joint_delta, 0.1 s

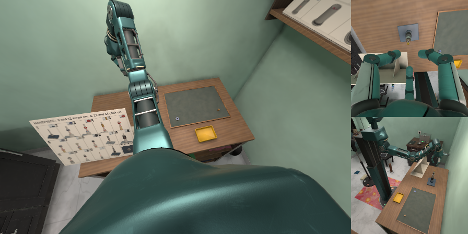R joints 3 71 66 31 -106 147, 670 19 1154, 0 0 -100, -69 -72 0, 45, tips 0 -31 152, 27 15 152, -26 15 152. Torso joints 663. Base. Camera 98 -25 1543, 48 -19 -86, -36 -93 0

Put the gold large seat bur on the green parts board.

R499506497500498502501t500500500i500500501m500500500 T474 B500500500
